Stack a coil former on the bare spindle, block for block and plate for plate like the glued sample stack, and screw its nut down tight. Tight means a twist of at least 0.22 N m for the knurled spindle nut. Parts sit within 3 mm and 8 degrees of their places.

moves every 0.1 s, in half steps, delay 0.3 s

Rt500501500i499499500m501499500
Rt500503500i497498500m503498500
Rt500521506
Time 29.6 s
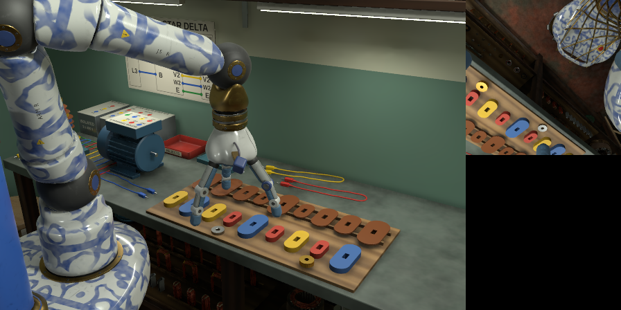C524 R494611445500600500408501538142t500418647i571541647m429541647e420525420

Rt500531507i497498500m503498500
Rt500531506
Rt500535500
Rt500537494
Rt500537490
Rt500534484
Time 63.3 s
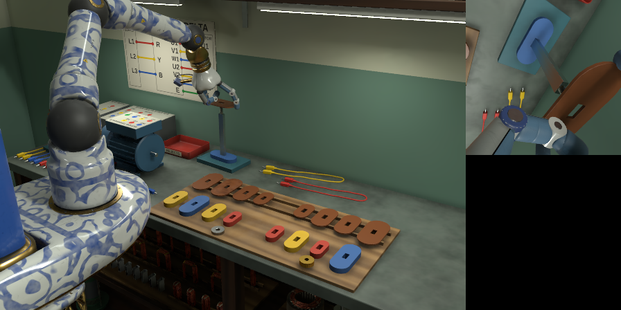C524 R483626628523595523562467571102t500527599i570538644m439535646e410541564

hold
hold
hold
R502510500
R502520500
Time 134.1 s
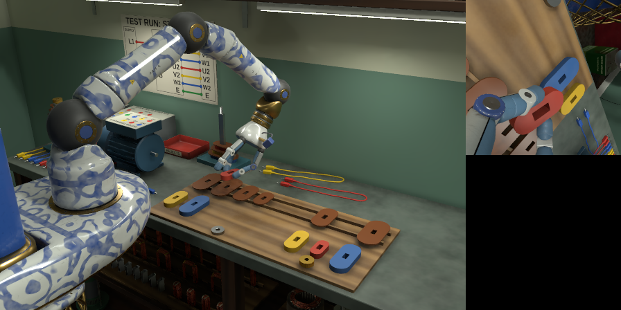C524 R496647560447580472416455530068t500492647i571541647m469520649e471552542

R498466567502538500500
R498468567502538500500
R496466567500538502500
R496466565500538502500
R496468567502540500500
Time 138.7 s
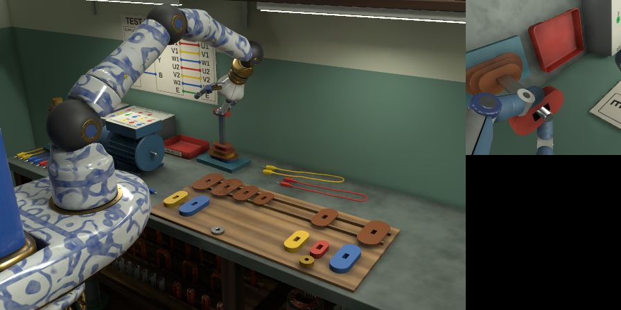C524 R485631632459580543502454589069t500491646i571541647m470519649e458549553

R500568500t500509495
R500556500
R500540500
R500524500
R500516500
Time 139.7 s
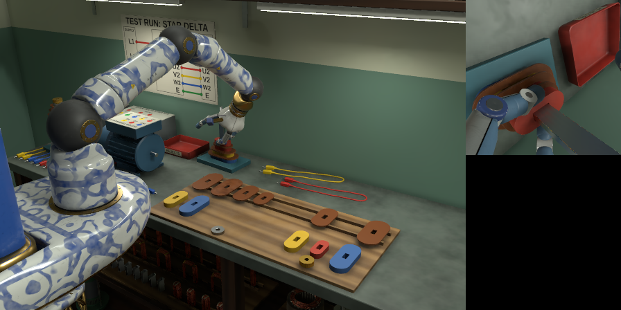C524 R485654632459580543502454589068t500493648i571541647m469520649e463561556

Rt500497497m484509501
Rt500496497m484509501
Rm488507499
Rt500500501m497502499
R500500500t500503502m501500499
Rt500503502m503498500
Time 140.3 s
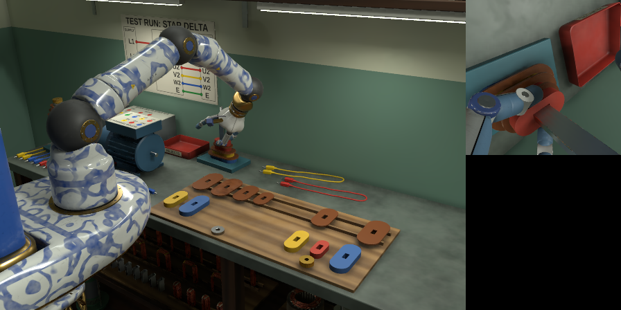C524 R485655632459580543502454589080t500490645i571541647m456528650e463561556

Rt500505501
Rt500506501
Rt500505501
hold
Rt500501498
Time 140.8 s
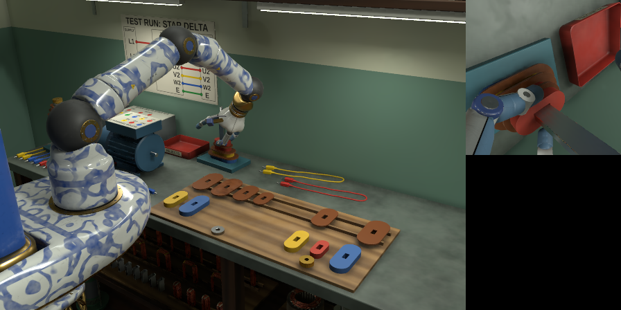C524 R485654632459580543502454589080t500492647i571541647m454529649e463561556

Rt500498496
Rt500494497
Rt500495497
R500496500t500495498
R498486496t500498500
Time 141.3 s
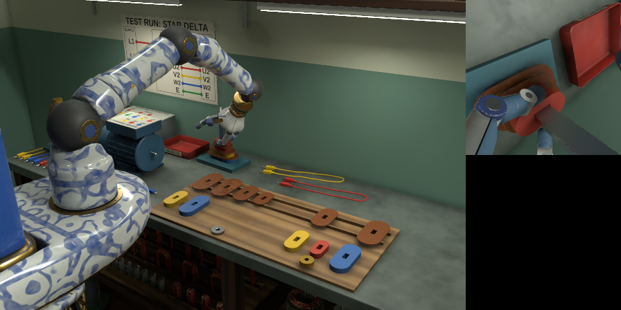C524 R485655632459580543502454589081t500491646i571541647m455528649e463561556

R500476488t500502502m500500499e492478497
R517464474500496498500t500504503m499499499
R533466456497490494500m499499498
R542480430497478490500
R543494412498470484500t500501500m499500499
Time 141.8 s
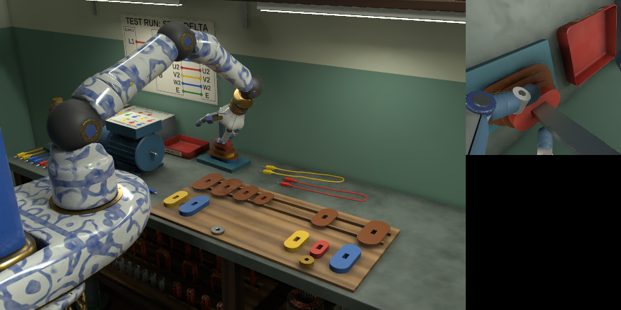C524 R486650630459581542500454589082t500489646i571541647m455528648e462557555

R540504404498466482500
R536510401498464482500
R532514401500464482500
R531516397502464482500e508474471
R531514397504466481500e508474469
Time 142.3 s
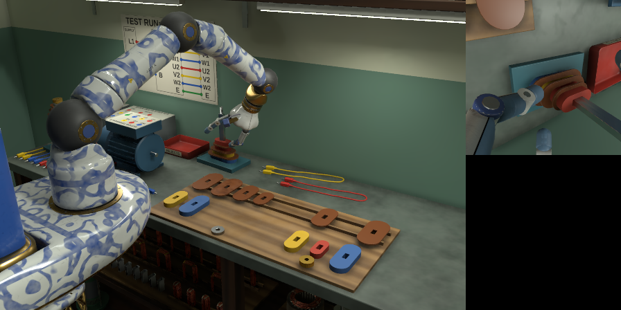C524 R496648610461586532475456587081t500491647i571541647m454528647e465552549

R531516397504466481500
R532518399504464481500
R530522403506466483500
R525526414506472487500
R521530429503480490500
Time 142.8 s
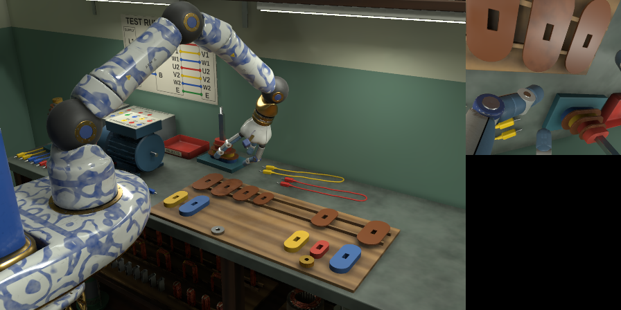C524 R506653580468592524440461570081t500491647i571541647m454528647e469544537

R514536452501488494500
R509536473
R504530487
R502518498
hold
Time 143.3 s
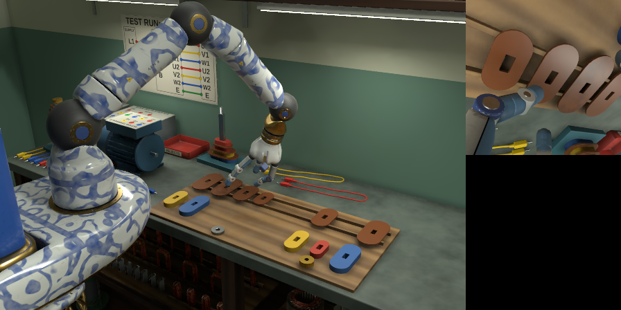C524 R511662563471593522426464557081t500491647i571541647m454528647e475545530

R500502500
hold
hold
Rt500517488i501501498m488506499
Rt500528478
Rt500527477i500500499m489506500
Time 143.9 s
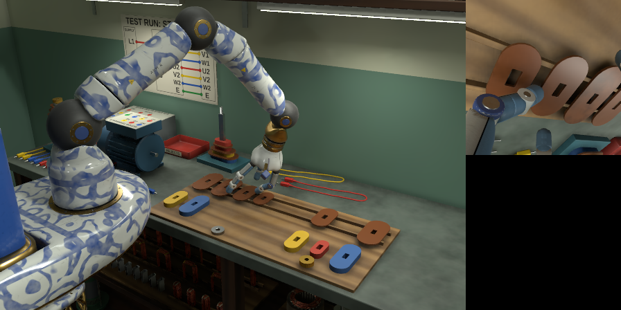C524 R511664563471593522427464557081t500491647i571541647m454528647e476547530

Rt500521473i496498500m492504500
Rt500512480m494503500
Ri495497501
Rt500502491i495497501
Rt500500495i496498500
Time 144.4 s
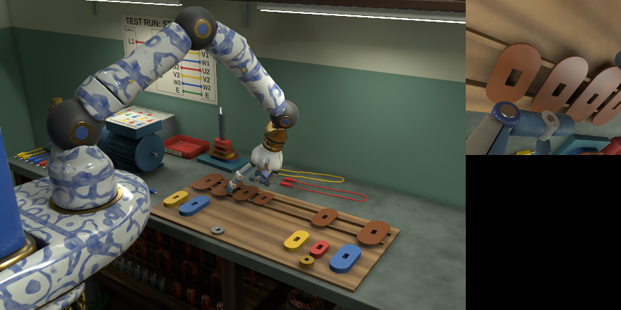C524 R511664563472593522427464558102t500527613i568539646m439535647e476547530

Rt500499497
Rt500499497
Rt500499497
Rt500500496
R500502500t500500497
R498508500500498500500
R498518500
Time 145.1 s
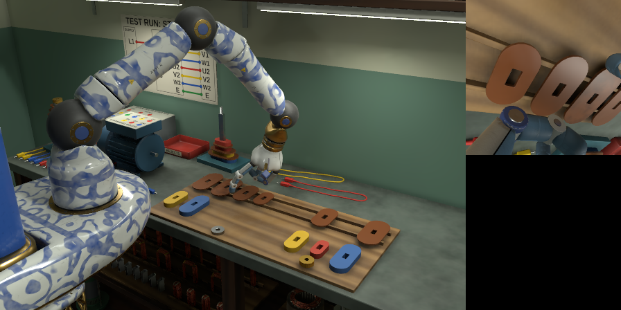C524 R511664563472593522427464558100t500528601i563536646m437536647e476547530

R500530500500498498500e505518509
R500538500t500500501e507524511
R498532502
R498520500t500500502
R500510498t500500501
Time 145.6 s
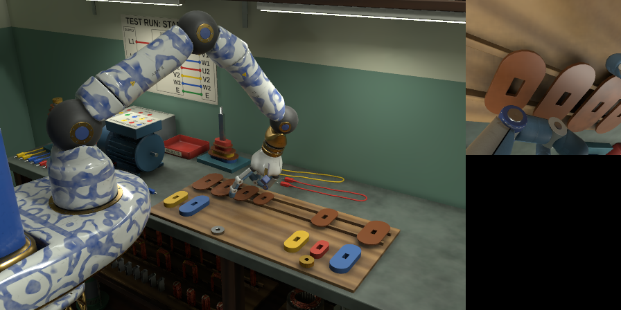C524 R511670563472594521425465557100t500528600i563536646m437536647e477551532

Rt500499498
Rt500499497
Rt500499497
Ri492496500m508496500
Ri488493501m511494501
Ri489493501m511494501
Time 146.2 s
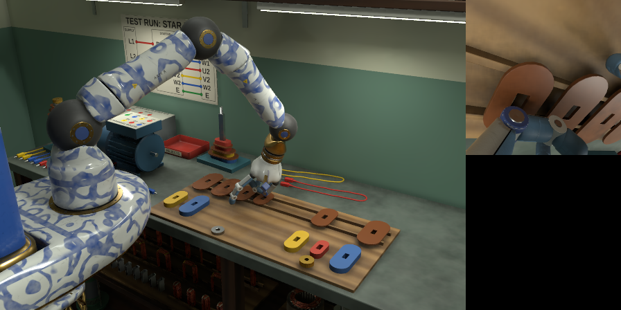C524 R511673563472594521425465556099t500527598i563536646m437536647e478553532

Ri490494500m510494500
Rt500501501i487494500m512494500
Ri486495500m512495500
Rt500501501m512497500
Rt500500502
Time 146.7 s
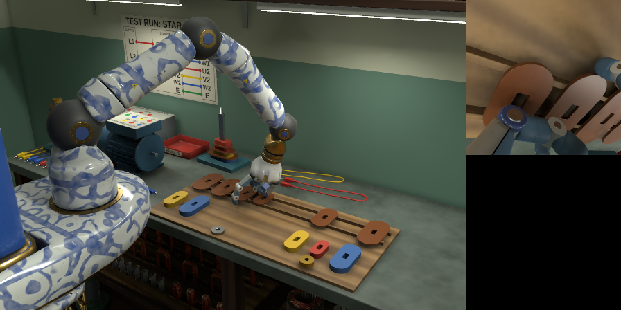C524 R511673563472594521425465557085t500527598i555530647m445530647e478553532

Rt500500502i488497500m512498500
Rt500500502
hold
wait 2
R500490500
R500478502
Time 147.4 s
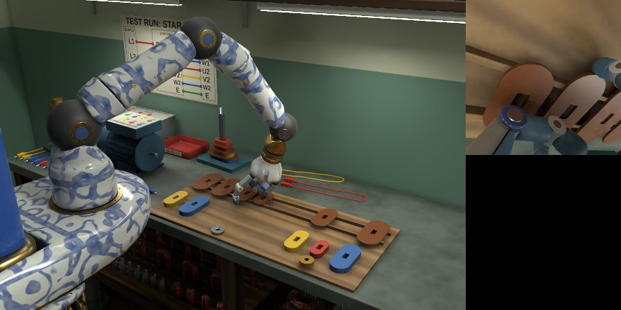C524 R511673563472594521425465557085t500528601i554528646m445528646e478553532

R499458504500502500500
R495444509500508500500
R492436517500520500500
R489436524502530502500
R486442530502534502500
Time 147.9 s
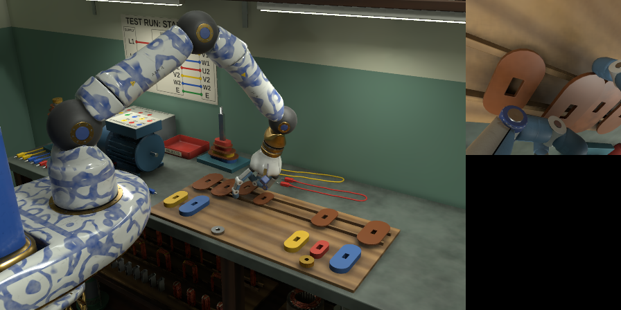C524 R511665564473594522427465558085t500528601i554528646m445528646e475547531

R484448534500536502500
R484454536500538502500
R483458538502536502500
R483462540502536502500e459470511
R481464543502536502500
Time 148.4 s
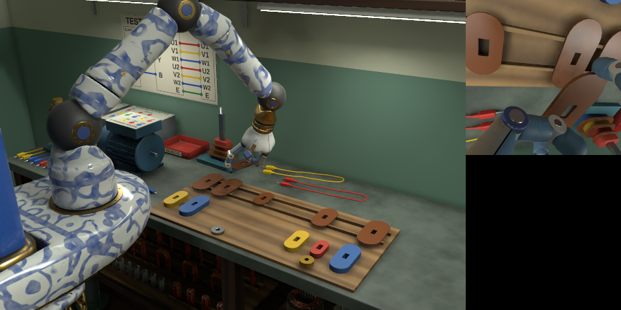C524 R507650573481593530449464578085t500528601i554528646m445528646e465535531

R479464545502536502500
R479464545502538502500
R479466545500538500500
R480470547500536500500
R478470549502536500500
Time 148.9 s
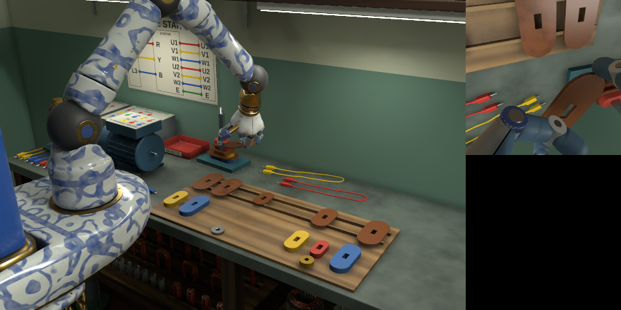C524 R502641584491592537478462590085t500528601i554528646m445528646e454527533

R478472549502536500500
R478472549502538500500
R478472549502538500500
R478472551502536500500
R478474551502536498500
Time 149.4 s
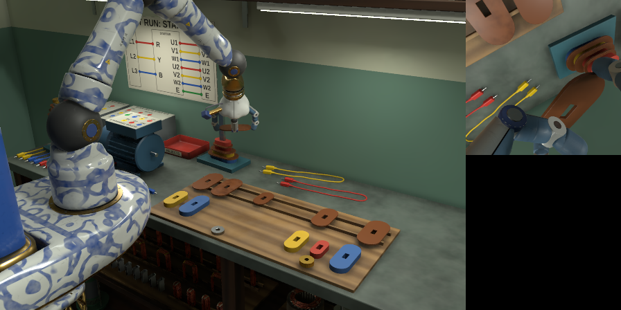C524 R497633597504592539510461592085t500528601i554528646m445528646e443523537

R478476551500538498500
R476476551500538500500
R476478551502536500500
R478478551502536498500e437520540
R477478555502532498500
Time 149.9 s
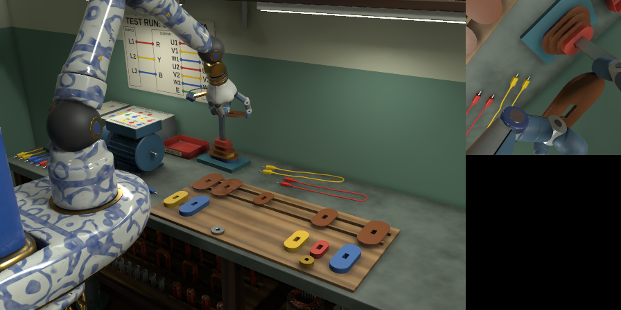C524 R492626611517592536540460582085t500528601i554528646m445528646e429523544

R475476558502526498500
R480480551500518500500
R481482545500510500500
R488488532
R491492521
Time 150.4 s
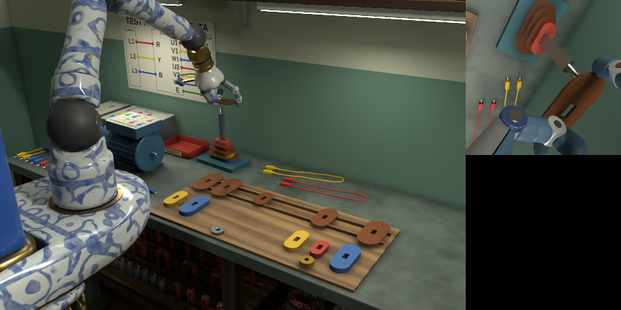C524 R486621623526591531559459570085t500528601i554528646m445528646e417528552

hold
hold
hold
hold
R500504500
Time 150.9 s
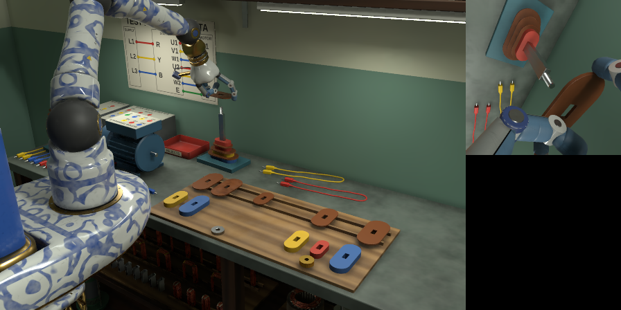C524 R484618630527591530561459568085t500528601i554528646m445528646e414531556

R500510498498498502500
R500518498
R500522500
R498524500
R500522500
R500518500
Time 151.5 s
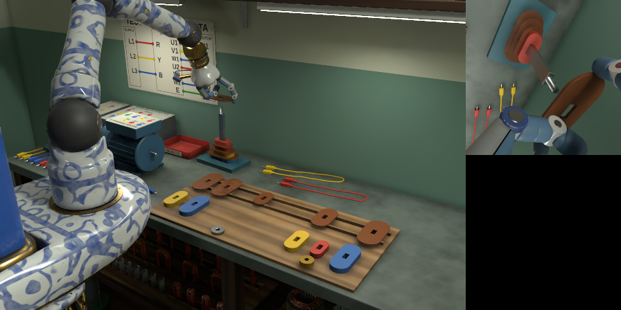C524 R484621630526592530560460569085t500528601i554528646m445528646e415532556

R500516500
R500514500
R500512498
R500508498
hold
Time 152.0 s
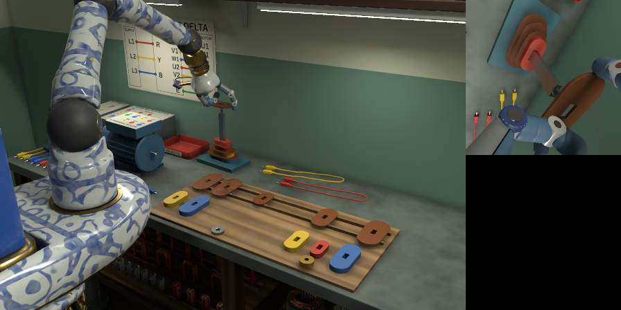C524 R483627630526592530560460569085t500528601i554528646m445528646e416534558

hold
hold
R500490502
R502484502
R502488502
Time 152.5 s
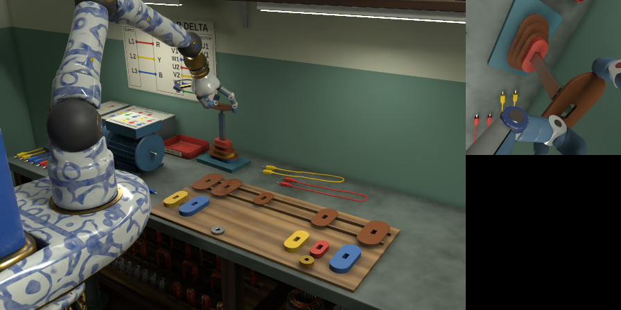C524 R483628630526592530560460569085t500528601i554528646m445528646e416534558

hold
R500498500
hold
hold
hold
hold
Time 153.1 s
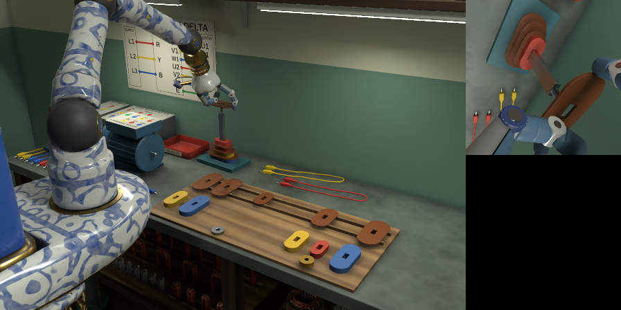C524 R484626630526592530560460569085t500528601i554528646m445528646e416534558

R500500500
R500508500
R500514500
R500512500
hold
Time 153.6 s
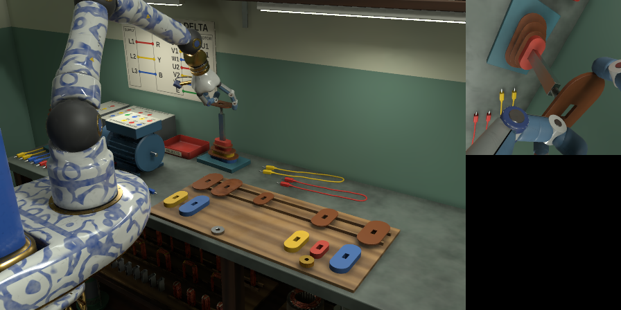C524 R484626630526592530560460569085t500528601i554528646m445528646e416534558

R500500498
hold
R500498500
R500490500
R500484500
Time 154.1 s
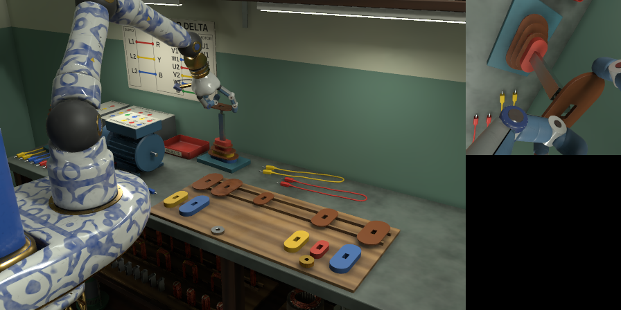C524 R484628630526592530560460569085t500528601i554528646m445528646e416534559

R500488498
hold
hold
hold
hold
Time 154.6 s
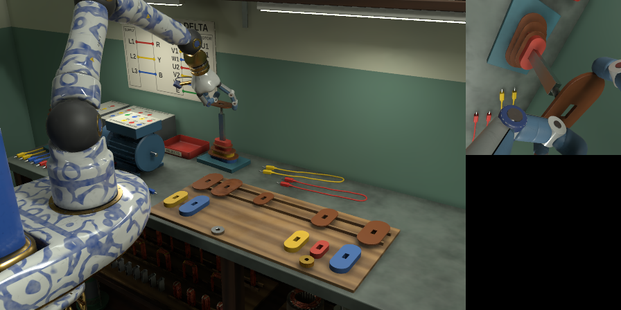C524 R484626630526592530560460569084t500528601i554528646m445528646e416534558

R500500500
R500508500
R500514500
R500512500
hold
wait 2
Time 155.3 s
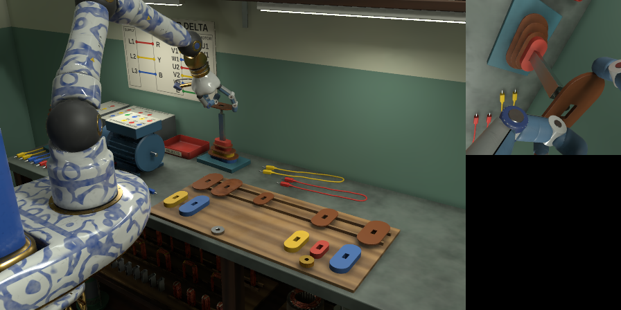C524 R484628630526592530561460569085t500528601i554528646m445528646e416534558

R500508500
R500518500
R500526500e499512510
R500528498e500514512
R500538498
R500550500
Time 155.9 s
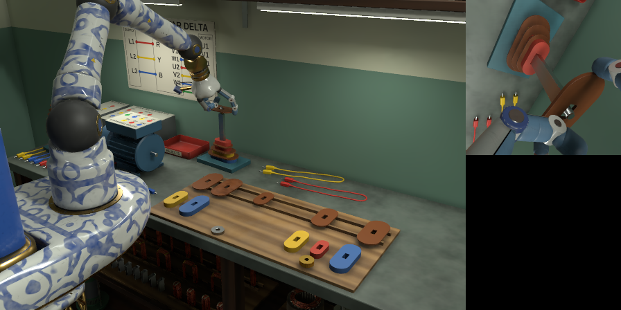C524 R484632630526592530560460569084t500528601i554528646m445528646e416536560

R500562500
R500566500
R500564500
R500556500
R500542498
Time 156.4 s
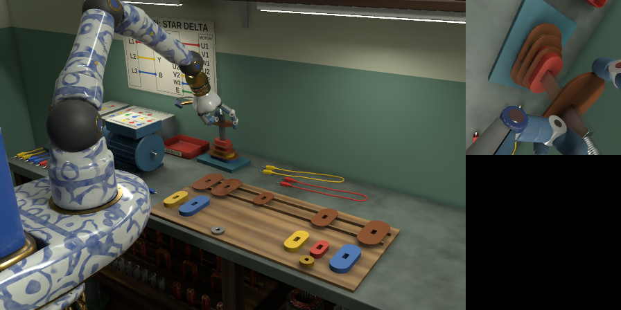C524 R483646630526592530560460569085t500528601i554528646m445528646e419542564

R500526498
R500518500
R500512500
R500506500
hold
